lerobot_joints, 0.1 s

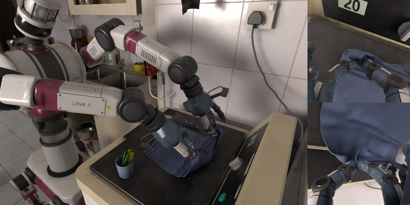R joints 120 4 58 55 -58 -32 -82, 805 66 72, 53 48 -70, -60 79 9, 0, tips 0 -11 145, 23 77 145, 0 6 148, -23 78 145. L joints 135 -15 -12 56 9 -41 110, 817 192 70, 48 13 -87, 27 -96 0, 0, tips 0 11 145, 23 -77 145, 0 -5 146, -23 -78 145. Torso joints 156. Camera 988 -352 459, -55 70 -46, 80 60 -3
{"right_j1.pos": 119.8, "right_j2.pos": 4.0, "right_j3.pos": 58.5, "right_j4.pos": 55.4, "right_j5.pos": -57.7, "right_j6.pos": -31.8, "right_j7.pos": -81.9, "right_grip.pos": 0, "right_thumb_x.pos": 0.0, "right_thumb_y.pos": -10.7, "right_thumb_z.pos": 145.5, "right_index_x.pos": 23.0, "right_index_y.pos": 77.4, "right_index_z.pos": 145.5, "right_middle_x.pos": 0.0, "right_middle_y.pos": 5.7, "right_middle_z.pos": 147.6, "right_ring_x.pos": -23.0, "right_ring_y.pos": 78.0, "right_ring_z.pos": 145.3, "left_j1.pos": 135.1, "left_j2.pos": -14.6, "left_j3.pos": -12.4, "left_j4.pos": 55.8, "left_j5.pos": 9.1, "left_j6.pos": -40.6, "left_j7.pos": 109.7, "left_grip.pos": 0, "left_thumb_x.pos": 0.0, "left_thumb_y.pos": 11.4, "left_thumb_z.pos": 144.9, "left_index_x.pos": 23.0, "left_index_y.pos": -77.4, "left_index_z.pos": 145.2, "left_middle_x.pos": 0.0, "left_middle_y.pos": -5.2, "left_middle_z.pos": 145.9, "left_ring_x.pos": -23.0, "left_ring_y.pos": -77.9, "left_ring_z.pos": 145.0, "t1.pos": 155.9}

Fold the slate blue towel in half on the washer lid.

{"right_j1.pos": 122.8, "right_j2.pos": 4.5, "right_j3.pos": 59.0, "right_j4.pos": 59.7, "right_j5.pos": -57.8, "right_j6.pos": -37.2, "right_j7.pos": -76.3, "right_grip.pos": 0, "right_thumb_x.pos": 0.0, "right_thumb_y.pos": 6.6, "right_thumb_z.pos": 137.3, "right_index_x.pos": 23.0, "right_index_y.pos": 76.5, "right_index_z.pos": 145.5, "right_middle_x.pos": 0.0, "right_middle_y.pos": -20.5, "right_middle_z.pos": 133.3, "right_ring_x.pos": -23.0, "right_ring_y.pos": 77.4, "right_ring_z.pos": 145.3, "left_j1.pos": 139.5, "left_j2.pos": -13.8, "left_j3.pos": -10.4, "left_j4.pos": 61.6, "left_j5.pos": 9.6, "left_j6.pos": -42.0, "left_j7.pos": 107.0, "left_grip.pos": 0, "left_thumb_x.pos": 0.0, "left_thumb_y.pos": -20.6, "left_thumb_z.pos": 125.1, "left_index_x.pos": 23.0, "left_index_y.pos": -77.8, "left_index_z.pos": 145.2, "left_middle_x.pos": 0.0, "left_middle_y.pos": 36.6, "left_middle_z.pos": 111.4, "left_ring_x.pos": -23.0, "left_ring_y.pos": -77.6, "left_ring_z.pos": 145.5, "t1.pos": 156.5}
